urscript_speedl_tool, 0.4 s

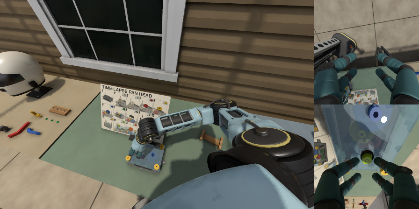R -110 583 219, -35 94 2, -14 -3 -99, 27, tips 19 -21 130, 19 22 131, -19 20 130, -19 -20 130. L -500 305 -155, 0 100 0, -91 0 42, 40, tips 19 28 131, 19 -28 131, -19 -28 131, -19 27 131. Base. Head -30 48. Camera 676, 0 74 67, 100 0 0

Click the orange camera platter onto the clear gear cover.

speedl(in_tool([-0.006, 0.002, -0.023, 0.00, 0.00, 0.00]), a=5) # right
rq_move(192) # right
set_thumb([0.000, -0.002, 0.003]) # right
set_index([0.000, 0.000, 0.000]) # right
set_middle([0.000, 0.003, 0.001]) # right
set_ring([0.000, -0.002, 0.002]) # right
speedl(in_tool([0.000, 0.000, 0.000, 0.00, 0.00, 0.00]), a=5) # left
rq_move(163) # left
set_thumb([0.000, 0.000, 0.000]) # left
set_index([0.000, 0.000, 0.000]) # left
set_middle([0.000, 0.000, 0.000]) # left
set_ring([0.000, 0.000, 0.000]) # left
set_base([0.000, 0.000, 0.000])
set_head([0.00, 0.00])
